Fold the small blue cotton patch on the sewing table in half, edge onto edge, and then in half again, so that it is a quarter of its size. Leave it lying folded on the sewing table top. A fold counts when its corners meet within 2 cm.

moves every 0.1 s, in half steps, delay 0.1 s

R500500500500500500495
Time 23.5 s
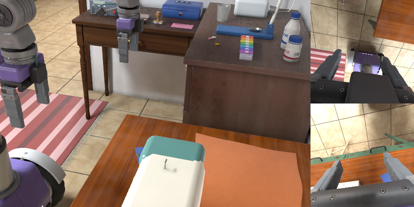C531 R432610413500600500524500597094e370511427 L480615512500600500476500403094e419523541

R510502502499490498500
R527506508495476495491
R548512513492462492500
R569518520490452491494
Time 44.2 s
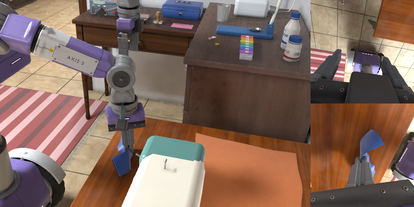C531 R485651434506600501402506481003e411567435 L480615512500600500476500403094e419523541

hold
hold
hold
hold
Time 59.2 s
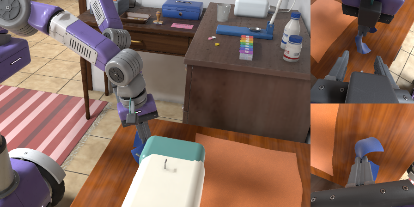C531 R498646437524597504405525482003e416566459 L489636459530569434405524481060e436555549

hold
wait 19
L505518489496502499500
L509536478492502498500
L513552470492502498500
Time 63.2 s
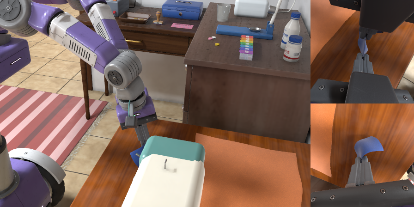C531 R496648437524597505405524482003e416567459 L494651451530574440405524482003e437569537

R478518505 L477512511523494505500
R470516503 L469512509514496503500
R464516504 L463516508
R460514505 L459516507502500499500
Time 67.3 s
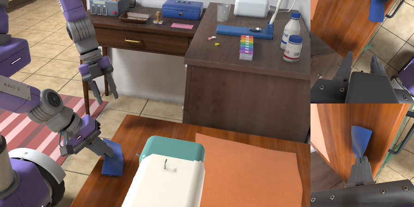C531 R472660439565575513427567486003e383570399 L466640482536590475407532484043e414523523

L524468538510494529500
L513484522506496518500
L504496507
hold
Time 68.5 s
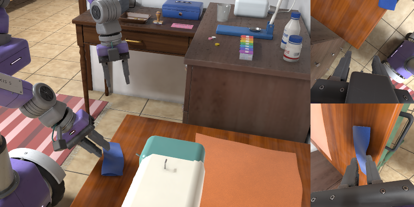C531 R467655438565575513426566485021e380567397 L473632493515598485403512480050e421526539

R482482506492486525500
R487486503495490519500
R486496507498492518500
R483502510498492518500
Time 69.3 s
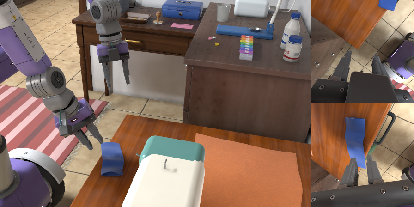C531 R461652442542590516415545471024e399535432 L473632493515598485403512480050e421526539

R505474495494496507500e523488606
R500484500494494509500e509496558
R494496501496494509503
R490500506505488495500
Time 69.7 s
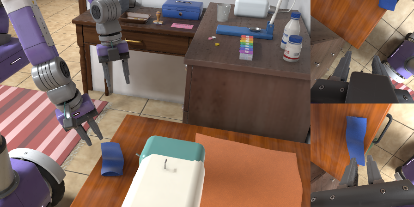C531 R461648441535592514414538466024e405532455 L473632493515598485403512480050e421526539

R487496511516478477505
R485496511520472468500
R487496513521470464500
R490500516521472464500
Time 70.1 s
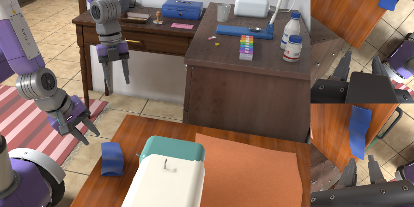C531 R458648444546583531428556458029e401532441 L473631493515598485403512480050e421526540

R494502517521474464503
R494506517515494471500
R494510517509522479500 L500500500
R495512519506538485500
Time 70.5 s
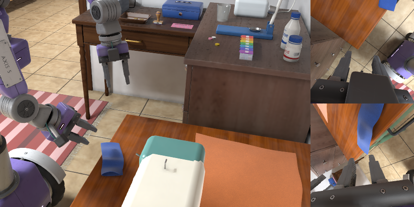C531 R457649447561565545448576460032e399539428 L473632493515598486403512480050e421526539

R498518518505542489503e524522522
R501522515505542489500
R502524511503542488500
R502528511503542486500
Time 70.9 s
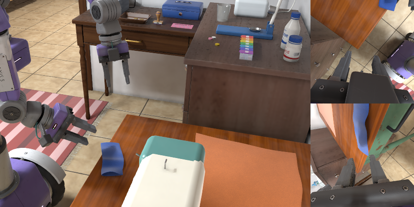C531 R457653451578557525446582480035e403543431 L473632493515598485403512480050e421526539

R504530509505542487503
R506534508505542489500
R507536506503540488500
R503524503502526492500
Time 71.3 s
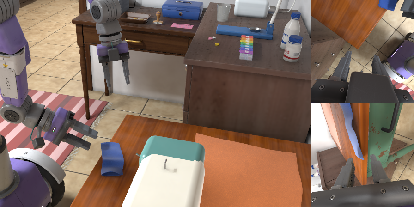C531 R458660453587549501451587499038e410555438 L473632493515598485403512480050e421526539

R500510500501510496500
hold
hold
R513498497
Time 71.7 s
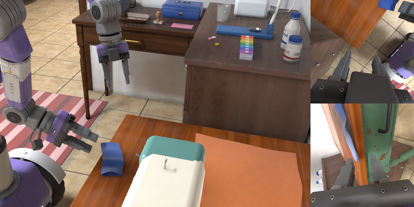C531 R458662453588547494453588503038e412561440 L473632493515598485403512480050e421526539

R526498496
R532500495
R531502497500500500489
R527502498
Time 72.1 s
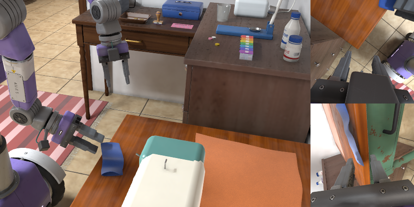C531 R463662452588547494453588503038e412561441 L473632493515598485403512480050e421526539

R519502498500500500462
R510500500
hold
R502498500500500500500
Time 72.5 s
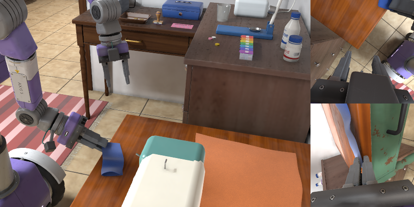C531 R466662452588547494453588503006e412561442 L473632493515598485403512480050e421526539

hold
R498504500510504502500
R498498500520510503500
R499488498533516501500
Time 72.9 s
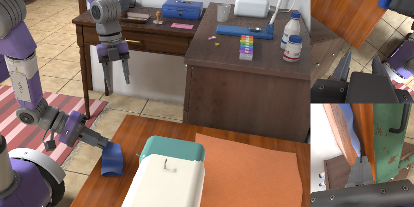C531 R467661452589546494455589508003e412560441 L473632493515598485403512480050e421526539

R499480496545522500500e477486447
R502472492556524499500
R503466486562526498500
R505466481568528499500
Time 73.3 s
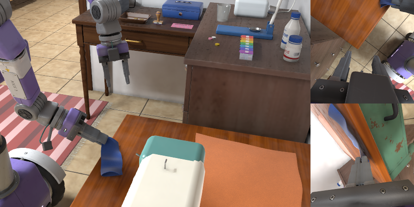C531 R467656451588548496459579546003e408558431 L473632493515598485403512480050e421526539

R505468477574528501500
R505470470575526503500
R506474464575526505500
R509482463576524508500
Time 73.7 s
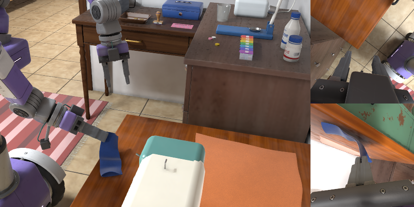C531 R468650446587549503471546584003e397554416 L473632493515598485403512480050e421526539

R509488461574524509500e426528423
R507494463568522510500e430538432
R504500466557518509500
R503500480536510506500
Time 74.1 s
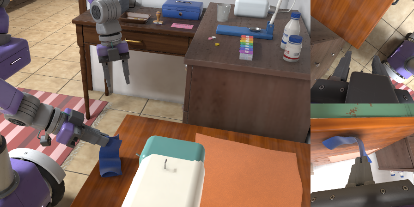C531 R470647437585550516489488599003e383559400 L473631493515598485403512480050e421526539

hold
hold
hold
hold
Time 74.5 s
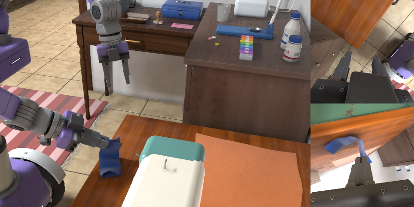C531 R470647435584550519492478597003e378562396 L473632493515598485403512480050e421526539

hold
hold
R501502502
hold
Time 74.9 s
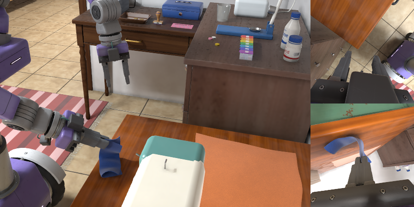C531 R470647435584550519491478597003e378562397 L473632493515598485403512480050e421526539

hold
hold
L497506479490500500484
L495512452479502501468
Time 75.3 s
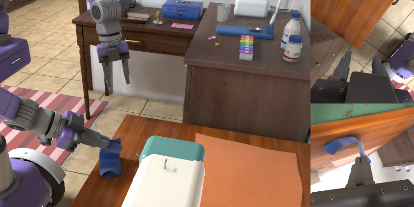C531 R471647436584550519491478597003e378563397 L473632493515598485403512480050e421526539

L493522424471504501500
L494528402463504500460
L495534390461506499500
L499538389461506501500
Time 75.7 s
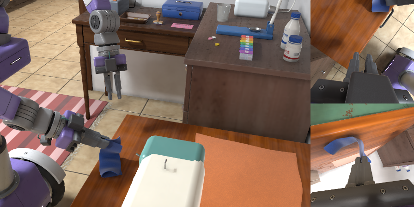C531 R471647436584550519491478597003e378562397 L472637475514591462402507481010e426532541

L505542392461504501500
L509544399461504499500
L510536420465504500500
L511526443473502500500
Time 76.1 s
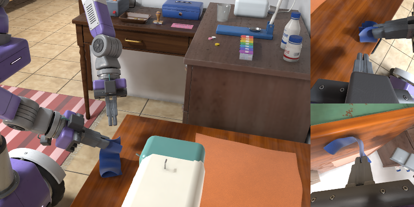C531 R471647436584550519491478597003e378562397 L472646452511577438401501484002e435553540

L514514458484502498500
R500500498502502500500 L513506464
R499500494510504502500 L514502466
R501502488519506505500 L514500466
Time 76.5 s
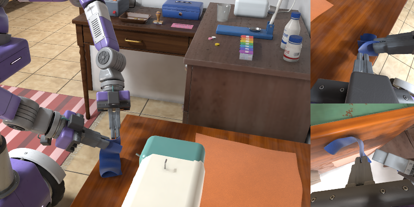C531 R471647435584550519492477597003e378562397 L475649443511571430401500485002e437567540

R502506482533512510500 L514502468
R503510478542516512500 L510504467
R502514474548518515500 L505508468
R500516473552520516500 L505510468
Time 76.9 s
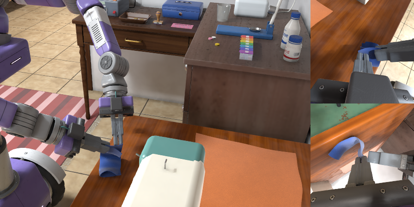C531 R471648432583551523502456590003e372569393 L478649437511571430401500485002e436571533

R501518478551524518500 L503512470
R503522480551524518500 L502514474
R502524484549524518500 L502514476
R499524485547526519500 L501514478
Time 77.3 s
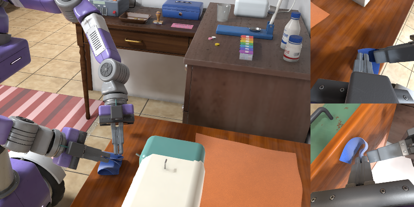C531 R471653426580552530526425560003e365580390 L479653430511571430401500485002e435576526

R500522490543524518500 L500514482
R501520494538522515500 L503512488
R499518496530520513500 L502508492
R499514498522516511500 L501504494
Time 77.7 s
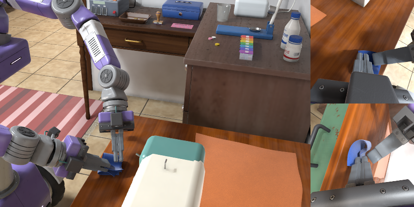C531 R472658424579552532545415529003e364586390 L479655426511571430401500485002e433580521

R500508500511508505500
L500502498
R500500500500500500500
L500500500
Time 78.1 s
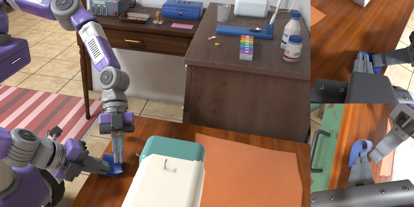C531 R471659424579553532549415520003e364588390 L479656425511571430401500485002e432581520

hold
hold
R500500498
hold
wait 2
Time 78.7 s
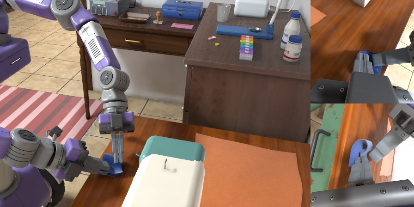C531 R471659424579553532549415520003e364588390 L479656425511571430401500485002e432581520

R500498502503500495500 L501492502
R500496502505502489500 L503484503
R498496501508504481500 L503480503
R497494503510508474500 L501482504
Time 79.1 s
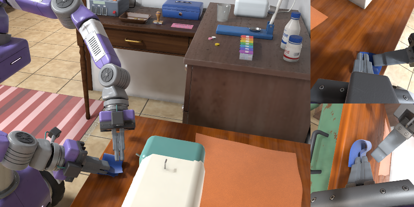C531 R471658424582548533544412518003e361592390 L480653426511571430401500485002e433580521

R495494503512512468500 L503484505
R495494505510514467500 L503490503
R495496503509514469500
R495496503508514473500
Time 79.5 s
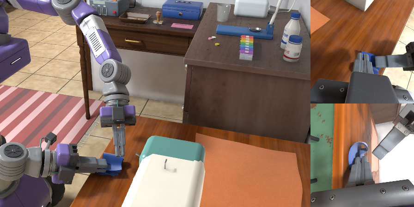C531 R470657425593526528524403508003e348615396 L480651427511571430401500485002e433577522

R496498501505510481500
R498498501503506488500
R500500500501504494500 L500500500
hold
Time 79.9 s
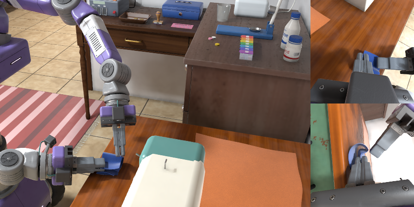C531 R470657425597513522512401503003e340631408 L480651427511571430401500485002e433577522

hold
hold
R498502501500502500500 L497496503500504500507
R495502503500506502500 L492492506500508500514
R495502503499510504500 L488490509500512500500
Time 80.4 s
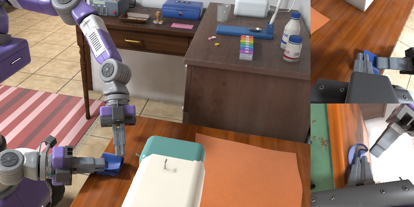C531 R470657425597512521512401503003e340632409 L480650427510571430401500486002e433577523

R495502503501512506500 L485490513500516500520
R495504503500512508500 L484494515500518500500
R495504503498510508500 L484498517500518500500
R495504503499508506500 L487498511500514502500
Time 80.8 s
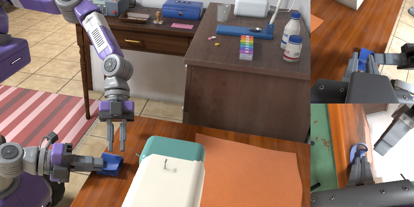C531 R468658426598517513517401502003e339631407 L477648429502571430400500497022e435577526

R498502501501504506500 L492498506500510502500
L497500503500506500500
hold
hold
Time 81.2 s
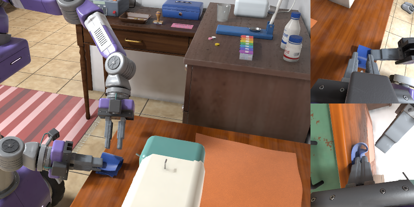C531 R468658426597521510521402502003e339628405 L475648431496571430400500505022e435578528

R500504500500500502500 L496506499500502500500
R500508500498500508500 L492510498500504500500
R502508500499500512500 L494512499500504500500
R501506502499500514500 L496514499500504500500
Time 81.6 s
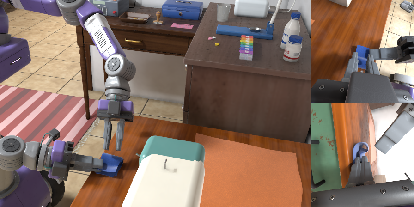C531 R468659426596525509525403503003e340627403 L474650431495571430400500507022e435579528

R500504500499500512500 L496516499500504500500
R498502500500500510500 L498516501500504500500
L501518504
R500502500 L501520506
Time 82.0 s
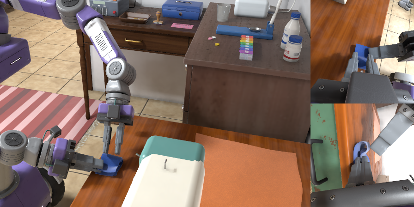C531 R468660426594532509532405503003e345619398 L473653431493571430401500510022e434582527

L501520506
L501520506
L499520506
L497520503
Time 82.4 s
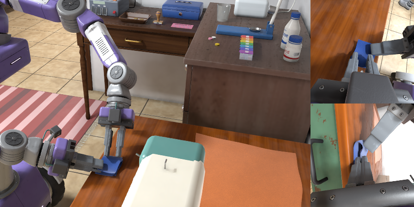C531 R468660426594532509532405504003e345618398 L474657433493571430400500510021e434585527

L498516501
L498508501
L498506500
hold
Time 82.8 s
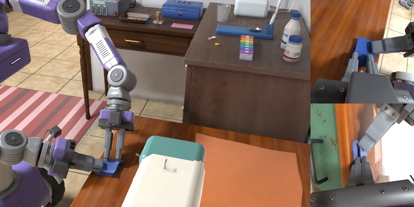C531 R468660426594532509532405504003e345618398 L474659433493571430400500510022e434587527

hold
hold
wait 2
R500498500500500500510
R500494500500500500507
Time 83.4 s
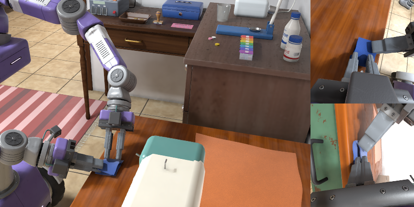C531 R468660426594532509532405504003e345618398 L474659433493571430401500510022e434587527

hold
R502496500
hold
R498502500 L500500500
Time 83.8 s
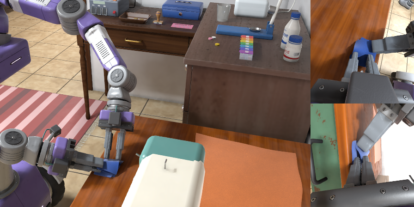C531 R468659427594532509532405504012e345617397 L473659433493571430401500510022e434587527

R492496498
R484494498502500500503
R476490498
R469488499500500502518 L500498500
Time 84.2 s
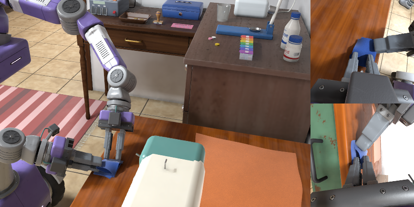C531 R466658426594532509532405503010e343617396 L473659433493571430401500510022e434587527

R466486496499500506500 L500488500
R464482494497498512528 L500478500500500500510
R453470491498498518500 L501470502
R444456487497496520509 L500462508500500500519
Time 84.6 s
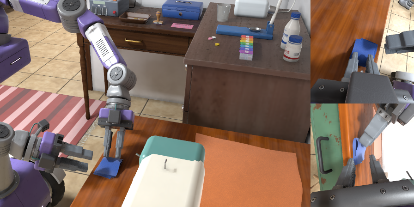C531 R459655425592537509537407504042e339609392 L473657433493571430401500510022e434585528

R442448484499496522500 L497450522
R448444484499496522500 L492440535500502500528
R462452487497496520500 L491440549
R476464490498498516500 L488444559
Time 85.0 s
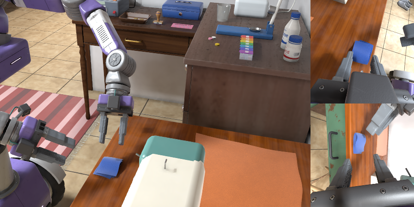C531 R447644422585551511551414507051e337581384 L473646438493571430401500510050e437575535

R489480495 L487450563
L488456561
L491466549
L494478534
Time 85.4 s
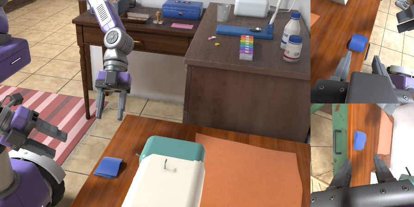C531 R443639421581557511557418508051e338568384 L470636450493571430401500511050e437562550

L496490518
hold
hold
hold
